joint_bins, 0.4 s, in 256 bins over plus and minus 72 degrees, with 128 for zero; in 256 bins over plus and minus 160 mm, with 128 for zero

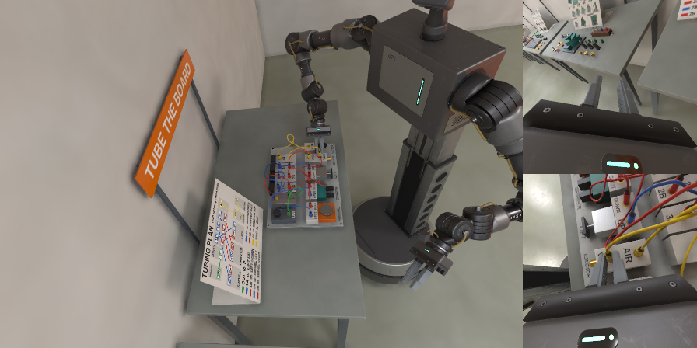R joints 48 66 -115 122 5 -21 44, 316 -248 940, 33 56 -76, 87 -50 1, 11. L joints -25 33 11 129 -1 -49 -1, 449 467 1086, 86 24 -45, -8 -81 -59, 28. Torso joints 945. Base. Camera 838 644 2083, -15 -62 -77, -88 43 -18

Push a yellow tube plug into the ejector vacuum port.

126 126 128 125 129 129 127 0 128 128 128 128 128 128 128 66 128 128 128 128
